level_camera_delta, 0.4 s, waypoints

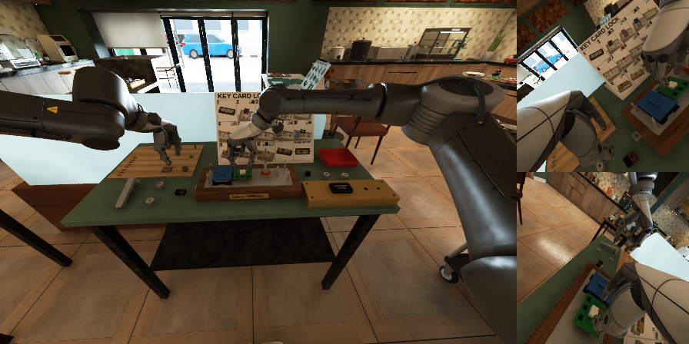R -55 341 479, 0 100 1, -100 0 -4, 17, tips 15 27 134, 16 74 135, 7 47 78, -11 44 70. L -265 291 452, 0 100 0, -13 0 -99, 20, tips 15 -26 134, 17 -76 135, 7 -47 80, -11 -44 71. Base. Camera 443, 0 62 79, 100 0 0

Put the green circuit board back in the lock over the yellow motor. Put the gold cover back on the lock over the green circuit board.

R499465500500500500501t500500500i499500500m500500502r500500501 L500500500500500500501t500500501i500500500m500500500r500500499 B500500500
